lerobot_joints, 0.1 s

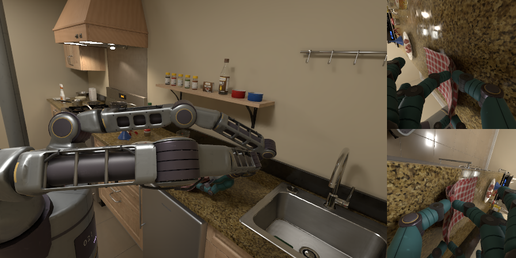R joints -1 78 40 64 -13 71 -110, 602 311 75, -55 52 -65, -56 35 75, 1, tips 0 -16 232, 37 124 232, 0 13 234, -37 124 232. L joints 0 74 -20 41 -33 101 140, 716 449 74, -59 47 -66, 51 -41 -76, 0, tips 0 15 232, 37 -125 232, 0 -13 235, -37 -125 232. Torso joints 144. Camera 541 -620 669, 2 95 -31, 100 0 7
{"right_j1.pos": -0.8, "right_j2.pos": 78.4, "right_j3.pos": 39.7, "right_j4.pos": 64.2, "right_j5.pos": -13.1, "right_j6.pos": 71.1, "right_j7.pos": -109.7, "right_grip.pos": 0, "right_thumb_x.pos": 0.0, "right_thumb_y.pos": -16.0, "right_thumb_z.pos": 231.7, "right_index_x.pos": 36.8, "right_index_y.pos": 123.9, "right_index_z.pos": 232.0, "right_middle_x.pos": 0.0, "right_middle_y.pos": 13.2, "right_middle_z.pos": 234.0, "right_ring_x.pos": -36.8, "right_ring_y.pos": 124.3, "right_ring_z.pos": 232.1, "left_j1.pos": 0.0, "left_j2.pos": 73.5, "left_j3.pos": -20.4, "left_j4.pos": 41.3, "left_j5.pos": -32.8, "left_j6.pos": 101.5, "left_j7.pos": 140.4, "left_grip.pos": 0, "left_thumb_x.pos": 0.0, "left_thumb_y.pos": 15.3, "left_thumb_z.pos": 231.7, "left_index_x.pos": 36.8, "left_index_y.pos": -124.6, "left_index_z.pos": 232.1, "left_middle_x.pos": 0.0, "left_middle_y.pos": -13.3, "left_middle_z.pos": 235.3, "left_ring_x.pos": -36.8, "left_ring_y.pos": -124.6, "left_ring_z.pos": 231.8, "t1.pos": 143.5}

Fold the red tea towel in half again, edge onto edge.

{"right_j1.pos": -0.9, "right_j2.pos": 78.5, "right_j3.pos": 39.7, "right_j4.pos": 64.1, "right_j5.pos": -13.1, "right_j6.pos": 71.2, "right_j7.pos": -109.7, "right_grip.pos": 0, "right_thumb_x.pos": 0.0, "right_thumb_y.pos": -6.1, "right_thumb_z.pos": 227.1, "right_index_x.pos": 36.9, "right_index_y.pos": 123.9, "right_index_z.pos": 232.0, "right_middle_x.pos": 0.0, "right_middle_y.pos": -1.8, "right_middle_z.pos": 227.5, "right_ring_x.pos": -36.9, "right_ring_y.pos": 124.9, "right_ring_z.pos": 232.0, "left_j1.pos": 0.0, "left_j2.pos": 73.7, "left_j3.pos": -20.4, "left_j4.pos": 41.0, "left_j5.pos": -32.8, "left_j6.pos": 101.6, "left_j7.pos": 140.3, "left_grip.pos": 0, "left_thumb_x.pos": 0.0, "left_thumb_y.pos": 4.5, "left_thumb_z.pos": 227.3, "left_index_x.pos": 36.9, "left_index_y.pos": -124.4, "left_index_z.pos": 232.2, "left_middle_x.pos": 0.0, "left_middle_y.pos": 5.4, "left_middle_z.pos": 227.2, "left_ring_x.pos": -36.9, "left_ring_y.pos": -124.5, "left_ring_z.pos": 231.7, "t1.pos": 143.5}
